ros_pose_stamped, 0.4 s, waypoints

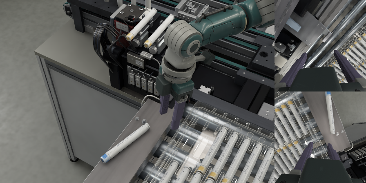R 340 -257 79, 10 5 -99, 25 -97 -2, 42. L 313 273 167, 0 0 -100, 0 -100 0, 80. Camera 515 259 793, -13 -65 -75, -97 23 -3
right_pose: {position: {x: 0.3400, y: -0.2568, z: 0.0788}, orientation: {x: -0.991, y: -0.123, z: -0.053, w: 0.018}}
right_gripper: {position: 0.0420}
left_pose: {position: {x: 0.3126, y: 0.2734, z: 0.1669}, orientation: {x: -1.000, y: 0.000, z: -0.001, w: 0.001}}
left_gripper: {position: 0.0800}

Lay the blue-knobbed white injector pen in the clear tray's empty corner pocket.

right_pose: {position: {x: 0.4388, y: -0.2626, z: 0.0588}, orientation: {x: -0.961, y: -0.248, z: -0.117, w: 0.029}}
left_pose: {position: {x: 0.3126, y: 0.2733, z: 0.1667}, orientation: {x: -1.000, y: 0.000, z: 0.000, w: 0.000}}
